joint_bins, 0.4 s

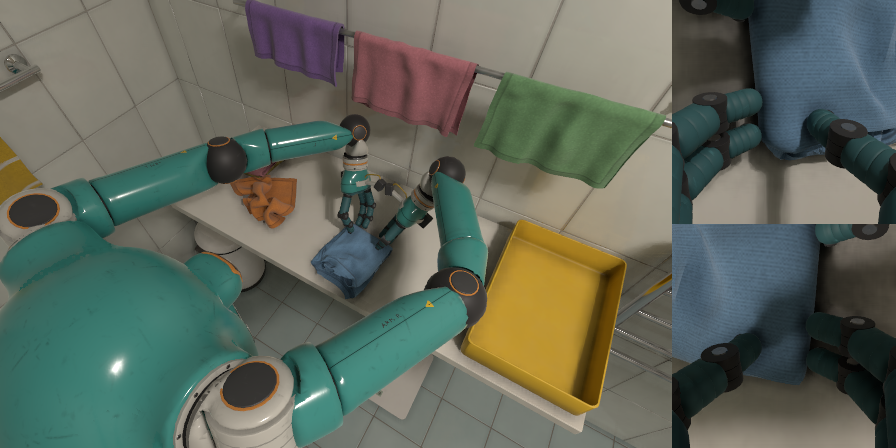R joints 84 44 -67 60 -67 93 -150, 518 -145 900, -37 34 -86, 93 10 -36, 26, tips 0 -22 146, 12 21 147, -12 21 147. L joints 94 10 -62 28 -77 95 -149, 520 -61 900, -38 -30 -88, -92 15 35, 26, tips 0 22 146, 12 -21 146, -12 -21 147. Torso joints 469. Base. Camera 24 -377 1667, 48 37 -79, 58 -81 -2

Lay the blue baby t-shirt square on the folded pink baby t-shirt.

125 126 127 126 126 126 126 52 128 128 128 128 128 128 128 128 128 126 126 127 124 127 125 125 54 128 128 128 128 128 128 128 128 128 128 128 128 128
